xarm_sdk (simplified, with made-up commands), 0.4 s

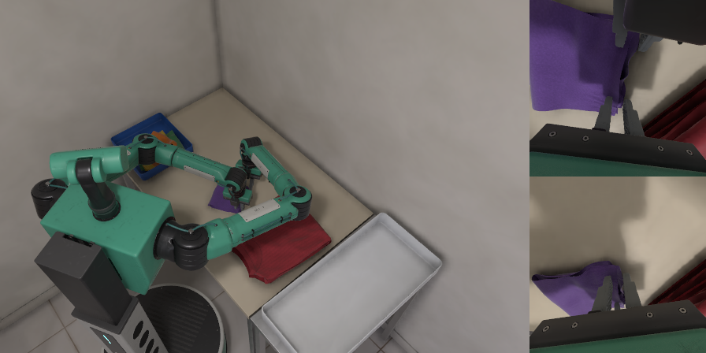R 571 -225 31, -33 -1 -94, 3 -100 0, 18. L 475 -227 22, 7 0 -100, 3 -100 0, 18. Base. Camera -449 -680 1543, 58 21 -79, 34 -94 0
right.set_servo_cartesian([570.8, -225.3, 30.8, -180.0, 19.3, 1.9])
right.set_gripper_position(139)
left.set_servo_cartesian([474.8, -226.8, 22.3, -180.0, -3.9, 1.8])
left.set_gripper_position(141)
base.move(0.0, 0.0, 0.0)

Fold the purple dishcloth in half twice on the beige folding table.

right.set_servo_cartesian([571.1, -238.3, 35.3, -180.0, 19.3, 1.8])
left.set_servo_cartesian([474.8, -241.2, 27.4, -180.0, -3.9, 1.8])
